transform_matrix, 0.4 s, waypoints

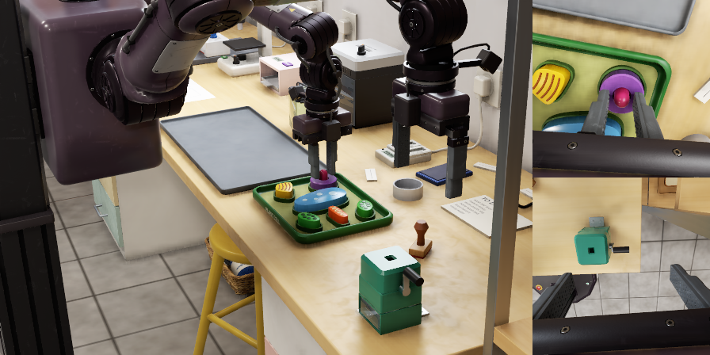R 380 -483 264, 0 0 -100, 0 -100 0, 110. L 506 46 49, 0 0 -100, 100 5 0, 27. Base. Camera -243 -1351 713, 37 84 -39, 91 -42 -4
right matrix: 1.000 0.000 -0.002 0.380 0.000 -1.000 0.002 -0.483 -0.002 -0.002 -1.000 0.264; gripper: 0.110
left matrix: -0.045 0.999 0.002 0.506 0.999 0.045 -0.004 0.046 -0.004 0.002 -1.000 0.049; gripper: 0.027
base: 0.000 0.000 0.000

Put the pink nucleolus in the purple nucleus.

right matrix: 1.000 0.000 -0.001 0.380 0.000 -1.000 0.001 -0.483 -0.001 -0.001 -1.000 0.264
left matrix: -0.045 0.999 0.002 0.502 0.999 0.045 -0.004 0.045 -0.005 0.002 -1.000 0.094; gripper: 0.067
